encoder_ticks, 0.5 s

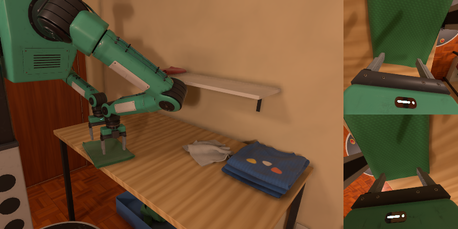R joints 51 27 -110 110 42 -72 22, 325 -74 55, 1 -1 -100, 96 -27 1, 90. L joints 45 34 -99 109 40 -74 -19, 362 110 56, 3 1 -100, -97 25 -3, 90. Torso joints 828. Base. Camera -225 -965 584, 69 65 -32, 69 -72 4
2629,2361,802,3297,2521,1226,2304,90,2562,2434,922,3287,2501,1207,1836,90,828,0,0,2048

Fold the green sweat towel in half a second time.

2630,2371,819,3310,2530,1212,2333,82,2570,2440,898,3343,2429,1175,1845,74,828,0,0,2048
